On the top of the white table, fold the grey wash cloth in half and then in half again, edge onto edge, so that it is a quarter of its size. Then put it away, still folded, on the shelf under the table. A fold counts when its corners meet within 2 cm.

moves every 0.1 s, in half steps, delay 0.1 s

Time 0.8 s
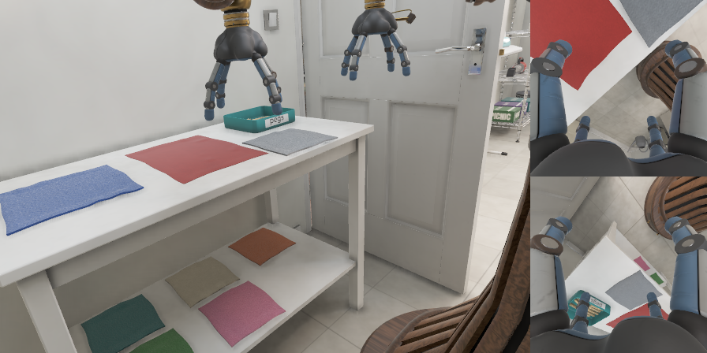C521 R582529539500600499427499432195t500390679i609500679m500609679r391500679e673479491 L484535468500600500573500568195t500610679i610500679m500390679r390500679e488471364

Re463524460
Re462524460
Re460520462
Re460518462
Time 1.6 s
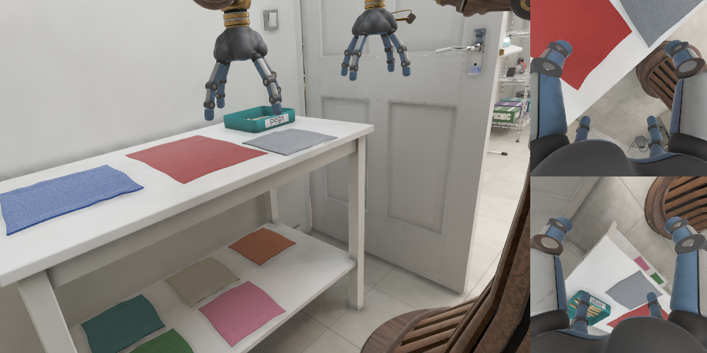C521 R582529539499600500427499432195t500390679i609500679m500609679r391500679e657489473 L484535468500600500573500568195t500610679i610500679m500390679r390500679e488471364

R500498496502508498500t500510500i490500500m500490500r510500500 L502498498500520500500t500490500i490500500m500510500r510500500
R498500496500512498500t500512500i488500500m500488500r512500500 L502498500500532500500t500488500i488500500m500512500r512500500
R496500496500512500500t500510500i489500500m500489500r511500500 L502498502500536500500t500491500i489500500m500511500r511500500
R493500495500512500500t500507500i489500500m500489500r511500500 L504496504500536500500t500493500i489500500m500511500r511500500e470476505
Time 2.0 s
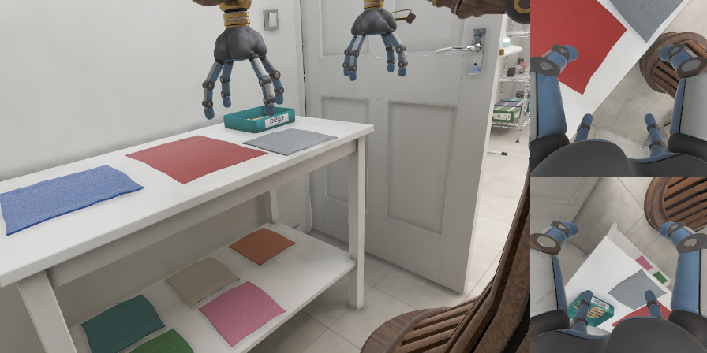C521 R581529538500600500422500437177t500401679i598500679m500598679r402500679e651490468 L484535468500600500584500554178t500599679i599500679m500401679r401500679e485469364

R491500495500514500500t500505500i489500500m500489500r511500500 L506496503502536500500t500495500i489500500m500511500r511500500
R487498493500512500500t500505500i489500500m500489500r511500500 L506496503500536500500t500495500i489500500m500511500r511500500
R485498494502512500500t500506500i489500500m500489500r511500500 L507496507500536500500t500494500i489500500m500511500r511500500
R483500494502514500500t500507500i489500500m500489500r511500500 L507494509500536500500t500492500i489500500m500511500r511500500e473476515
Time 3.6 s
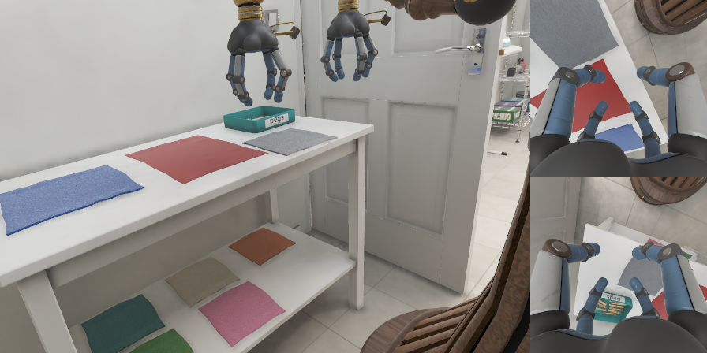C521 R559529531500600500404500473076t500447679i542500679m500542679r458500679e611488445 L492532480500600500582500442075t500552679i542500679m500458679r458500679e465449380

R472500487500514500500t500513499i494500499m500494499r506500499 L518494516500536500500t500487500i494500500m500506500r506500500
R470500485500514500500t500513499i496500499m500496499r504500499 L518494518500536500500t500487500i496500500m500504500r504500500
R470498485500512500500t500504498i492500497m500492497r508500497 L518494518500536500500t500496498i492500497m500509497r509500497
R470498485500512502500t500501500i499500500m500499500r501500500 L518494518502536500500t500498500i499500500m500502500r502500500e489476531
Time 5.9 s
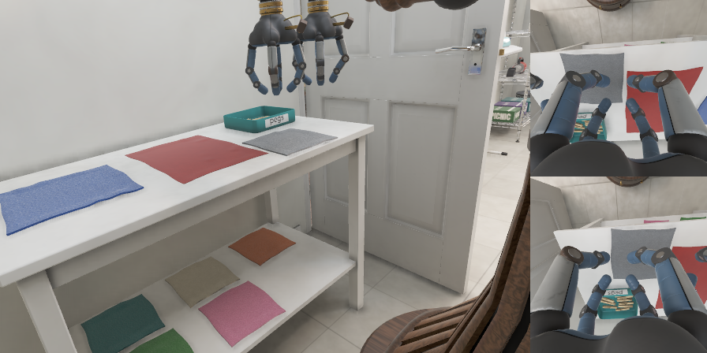C521 R538529520500600500401500511050t500465678i534500679m500534679r466500679e594480434 L505529493500600500489500401050t500535679i534500679m500465679r465500679e460433402

hold
R502502500 L502502500
R502514500e490510503 L502514500e500514502
R504530500e490528503 L504530500e500530502
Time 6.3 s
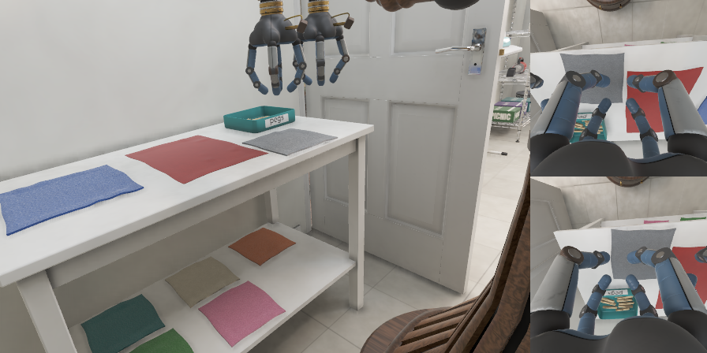C521 R538529520500600500401500511050t500465678i534500679m500534679r466500679e594480434 L504529493500600500489500401050t500535679i534500679m500465679r465500679e461433402

R504544500e494540503 L504542500e500542502
R502548500e496542504 L502548500e502546502
R502546500e496540504 L502546498e502546502
R502538500e494538503 L504538498e500540502
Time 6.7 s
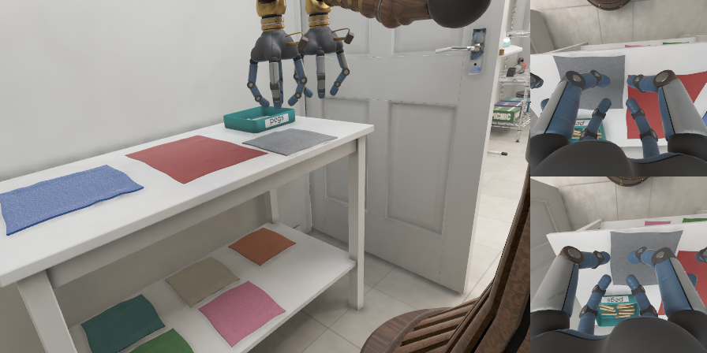C521 R538540521500600500401500511050t500465678i534500679m500534679r466500679e594488434 L505540493500600500489500401050t500535679i534500679m500465679r465500679e461442403

R504524500e490534503 L504522500e498532502
hold
hold
R502498498
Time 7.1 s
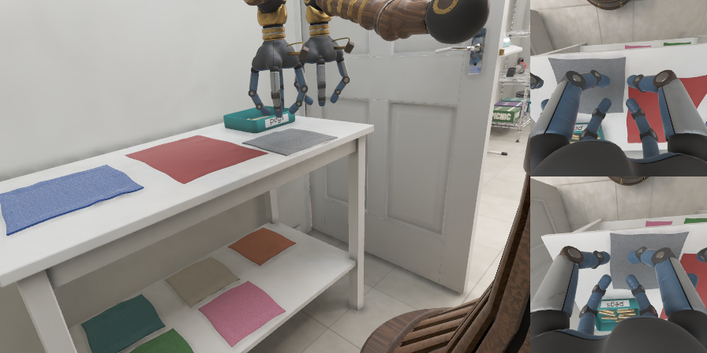C521 R538544521500600500401500511050t500465678i534500679m500534679r466500679e593495434 L505544493500600500489500401050t500535679i534500679m500465679r465500679e460448402

hold
L502500500
R506514495500500498500 L506514497
R513550487498500496500 L513550489498502498500
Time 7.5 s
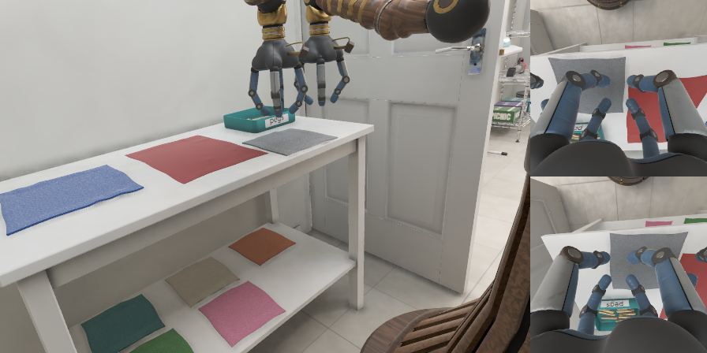C521 R538545520501600500401501511050t500465678i534500679m500534679r466500679e594495434 L505545493500600500489500401050t500535679i534500679m500465679r465500679e461449402

R520578480496500496500 L518578482496502496500
R524586481496502496500e530512499 L520586480496502496500e526538501
R520578482496502498500e520508498 L518578482e523532504
R513560487e512506501 L513560487498500498500e519526504
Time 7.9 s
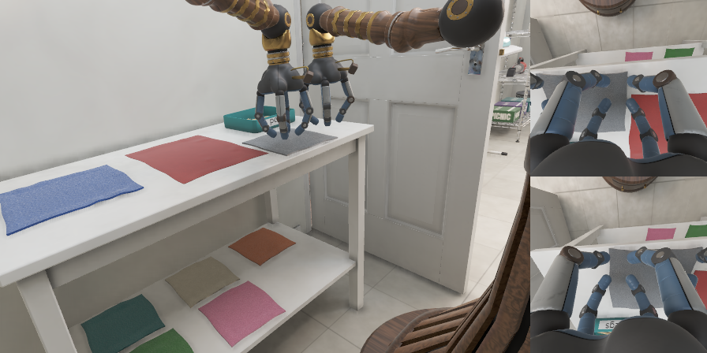C521 R542561516503600497401504512050t500465678i534500679m500534679r465500679e600498434 L508561489503600496488497401050t500535679i535500679m500465679r465500679e465455402

R507540493498500500500e504502504 L507540493
R506530497 L504530498
R504522500 L502522498
R502510500 L502510500
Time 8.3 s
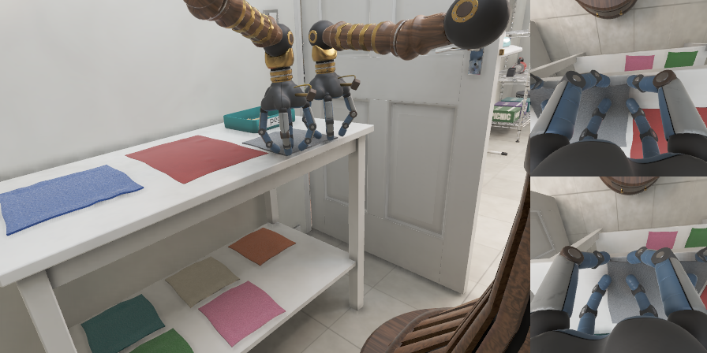C521 R543570515504600496401504512050t500465678i534500679m500534679r466500679e602499434 L509570488504600496488496401050t500535679i535500679m500465679r466500679e468460403

hold
hold
L502504500500500500500
Re516510518 Lr499499501
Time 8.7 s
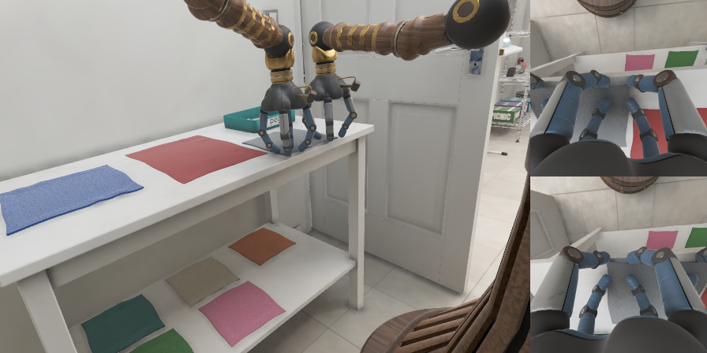C521 R543571515503600496401504512049t500465678i534500679m500534678r466499678e603499434 L509571488503600496488497401049t500535679i535500679m501466678r466501678e469460403

Rm499502501r499501501e531516531 Lm499499501r498499501
Re532514533
Rr498501501e527512531 Lm498498501
Re525510531 Lr497498501
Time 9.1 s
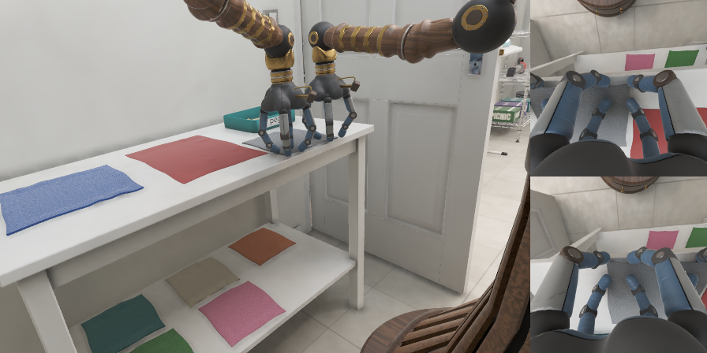C521 R542571515504600497401504512049t500465678i535500679m500534678r466500678e610502440 L509571488503600497488497401049t500535679i535500679m501466678r466501678e469460403

Re523508530
Rm499503501e519506526
Rr497501502e517506524
Re514504523 Lm498497501r497498502
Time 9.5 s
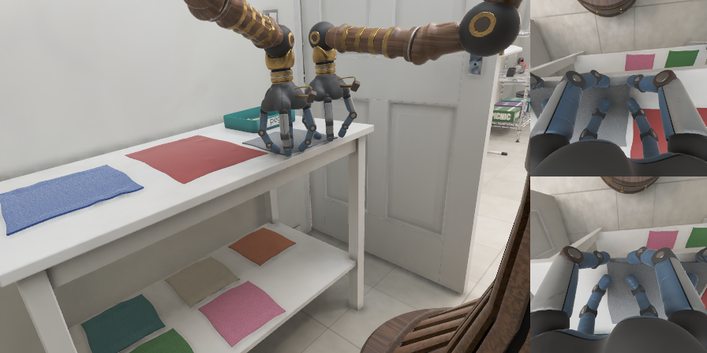C521 R542571515504600497401504512049t500465678i535500679m500534678r466500678e615504445 L509571488503600497488497401049t500535679i535500679m501466678r466501678e469460403

Re510504519 L502504498
Rm499503502r497501502e508502517 Lr497497502
Re508502515
Re505500513 L502504500
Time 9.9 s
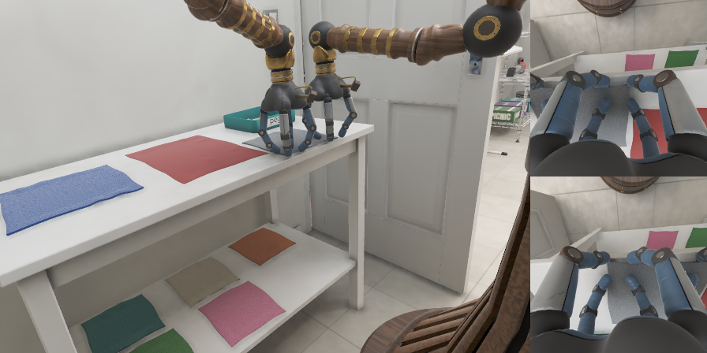C521 R543570515504600496401504512050t500465679i534500679m500535679r466500679e619505450 L509571488503600497488497401050t500535679i535500679m500465678r466500679e469460402

hold
Rr496501501e503500512 Lm498497502
Rm498503501
Re501500510
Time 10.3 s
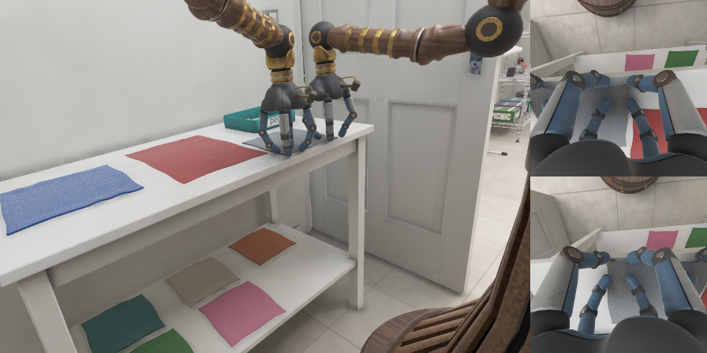C521 R543570515503600496401504512050t500465679i535500679m500534679r466500679e622505453 L509571488503600496488497401050t500535679i535500679m500465679r466500679e469460403

R502504500
R510504497500496500500m499504501e509502509 L511504491500496500500r496498501
R517504488500488500500r496501502e525504509 L526504477500488500500
R524506481507488505500 L533508468505488506500r498499501
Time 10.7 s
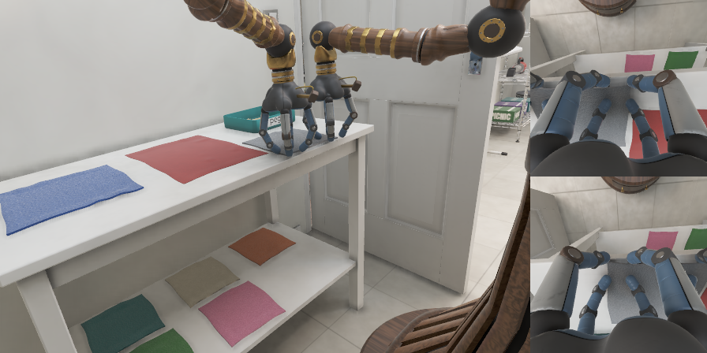C521 R543570515503600497400503509051t500465679i534500679m498536679r465501679e624506455 L510570487503600497490498401051t500535679i535500679m498464680r464498679e469461402

R526510477518494514500 L529512469516494516500r499501501
R526514477524498522500m502500500r498498501 L527514471522498522500m502500500r500502501
R526514477525498525500m503499500r499497501 L525514473525500524500m503501500r501503501
R522514480525498525500m503498500 L520516478525500524500m504502500r502504500
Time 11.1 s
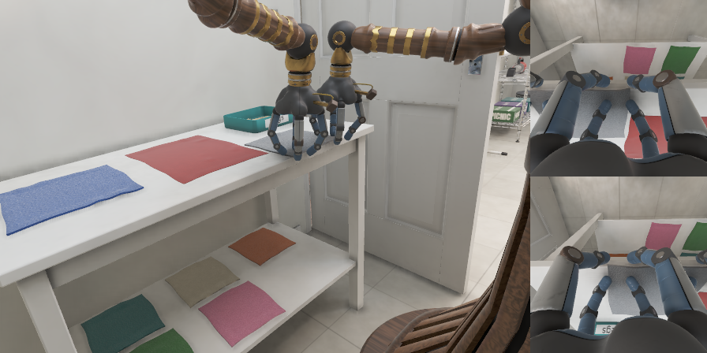C521 R547572511491599512401490505053t500465679i535500679m497538679r463503680e645507458 L515572482490599511494511401053t500535679i535500679m497462680r462497680e469464394

R518514482525500524500m504498500r500496500 L516516482527500523500m504502500r502504500
R514514484525500524500m504497500r500496500 L516516482527500525500m505503499r502505499e518526478
R515514486527498525500r501496500 L514514482525500525500r504504499
R513512489527498525500i499500500m503497499r502498499 L511512487525500525500t500499500i499500500m503505499r505502499
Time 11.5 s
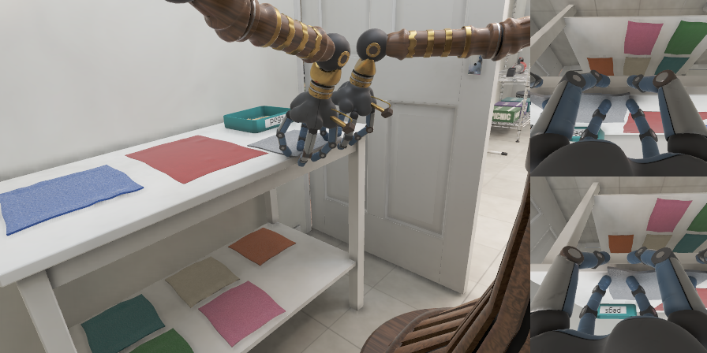C521 R550574508473591532404471501053t500465679i535500679m498537680r464501679e668503463 L518574479472591532490530405052t500535679i535500679m497463680r464499680e472470387

R509510491527500525500t500506498i490500497m502488496r511499496 L509510493527500523500t500494498i491500497m502512496r511501496
R504506496527500525500t500502500i497500500m501497499r504501499 L506506495527500523500t500488495i483500493m502520492r519501492
R502504498527498525500t500504500i496500500r504501500 L502504498527500525500t500480491i473500486m501530485r529500485
R500500498520498518500t500502501i498500501r502501501 L498500500520498520500t500483491i476500487m500527485r525500486
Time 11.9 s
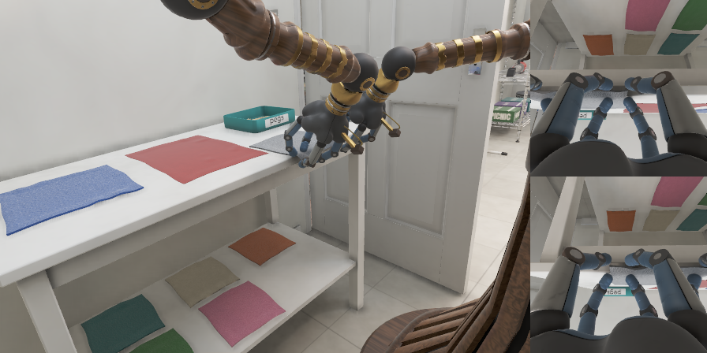C521 R550575508457576549412454493045t500468678i529500678m500533679r470500678e681499463 L519575479456576548483546413032t500526676i524500675m500474675r477500675e477476384

R498496498t500504501i497500501r504500501 Lt500486493i480500489m500521488r520500489
R496494500t500508500i496500500 L496496500502500502500t500491495i487498493m502514492
R498496502502500502500t500505500i495500500r505500500 L496496502t500492496i488497494m503513493
R498496500t500505500i495500500r505500500 L498494502t500491496m503514493r513501493
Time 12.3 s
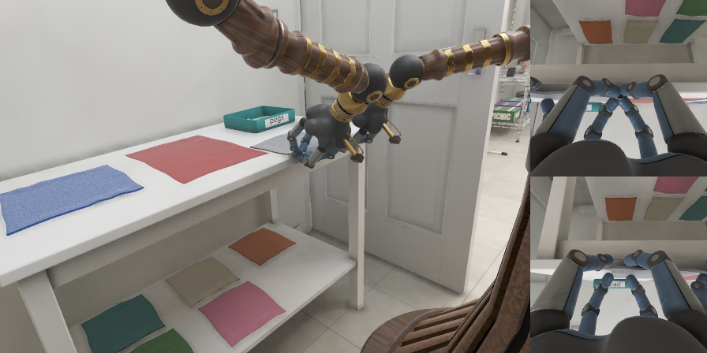C521 R550574508452570553414450489041t500474679i527500679m500535679r473500679e684498462 L518574479452570553480550416009t500516671i511503669m497487670r489499669e480479384

R498494500500500500500t500504500i495500500r505500500 L498494502i487497493m503515492r514501492
Rt500504500i495500500r505500500 Lt500490495m503516491
Rt500505500i495500500r505500500 Lt500489494i485497492m503517490r516501491
Rt500508496i487500493m500485494r514500493 Li485497491r516501490
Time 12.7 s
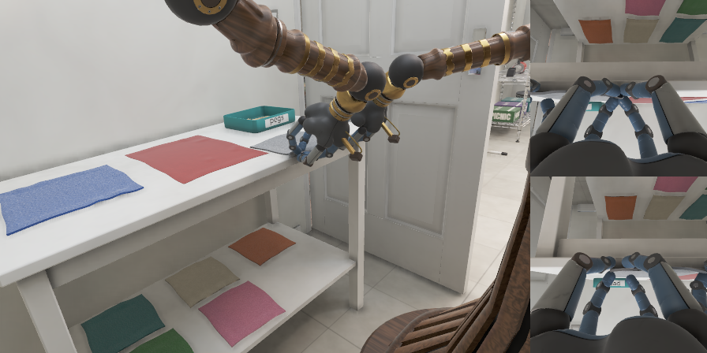C521 R549573509452570553414449489036t500479679i521500679m500535679r478500679e684498462 L517574480452570553480550416008t500516673i511503670m497488671r489499670e479478384

Rt500517490i475500484m500472486r525500484 Lt500488493i484497490m503517489
R500498500t500522486i468500478m500464481r532500478 L500498500t500487493m503518488r517501489
Rt500517489i477500484m500476486r527499481
Rm501481489r526497482 L500498498i483497490
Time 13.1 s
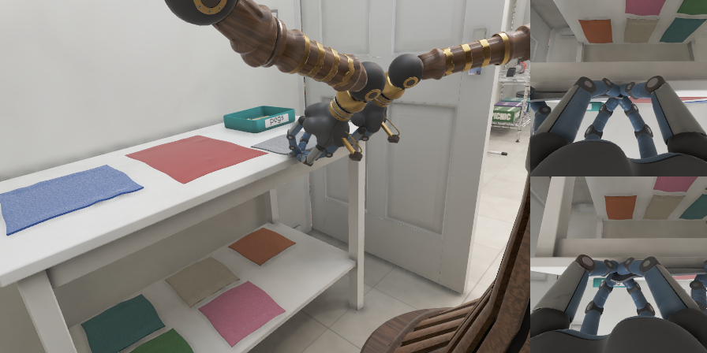C521 R549573509452570553414449489010t500488675i507500672m499517672r487503675e683499462 L517573480452570553480550416008t500515674i511503671m497488672r489499671e479478384

R511498489i481500487 L509496487t500487492m503519488r518501488
R525496473 L523496471i483497489
R534494464e531486505 L534494462i483497489m503520487r519501488e506506495
R536496462 L536494462t500487492
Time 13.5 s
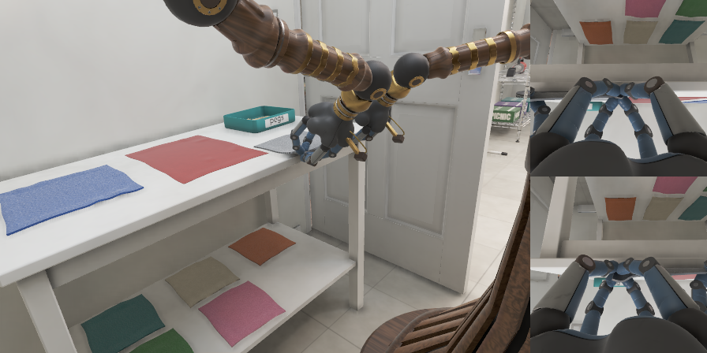C521 R553573504452570553414449489010t500488675i507499672m499517672r487503675e688497462 L522573475452570553480551416008t500515674i511503671m497487672r489499671e480479382

R525496471 L525498471
Li482497489
R502500498 L502500498t500486491i482497488
hold
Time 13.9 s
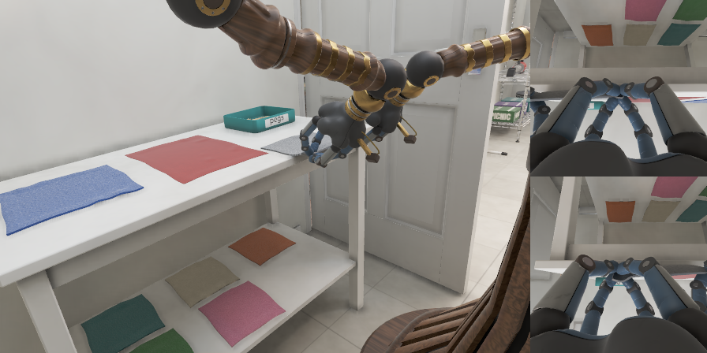C521 R557572500452570553414449489010t500488675i507499672m499517672r487503675e691495462 L525572472452570553480551416008t500515674i511503672m497487672r489499672e481480382

hold
Lm503521487
Lr520502487
hold
